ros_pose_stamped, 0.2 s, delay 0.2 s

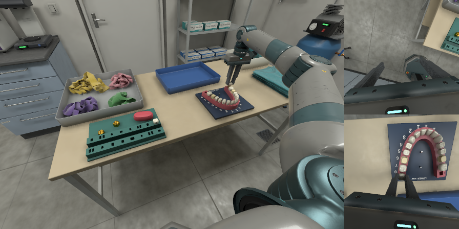R 618 -689 78, 0 0 -100, 30 95 0, 23. L 441 421 264, 0 0 -100, 33 -94 0, 128. Base. Head -28 44. Camera 127 -39 516, 64 -33 -69, -46 -89 0
right_pose: {position: {x: 0.6178, y: -0.6890, z: 0.0777}, orientation: {x: -0.152, y: -0.988, z: -0.001, w: 0.001}}
right_gripper: {position: 0.0228}
left_pose: {position: {x: 0.4405, y: 0.4209, z: 0.2643}, orientation: {x: -0.986, y: -0.168, z: 0.002, w: 0.001}}
left_gripper: {position: 0.1280}
base: {forward: 0.0000, left: 0.0000, turn_left: 0.000}
head: {pan: -0.481, tilt: 0.764}

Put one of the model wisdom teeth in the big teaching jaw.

right_pose: {position: {x: 0.6180, y: -0.6892, z: 0.0644}, orientation: {x: -0.152, y: -0.988, z: -0.001, w: 0.001}}
right_gripper: {position: 0.0000}
left_pose: {position: {x: 0.4405, y: 0.4211, z: 0.2643}, orientation: {x: -0.986, y: -0.168, z: 0.002, w: 0.000}}
head: {pan: -0.480, tilt: 0.763}
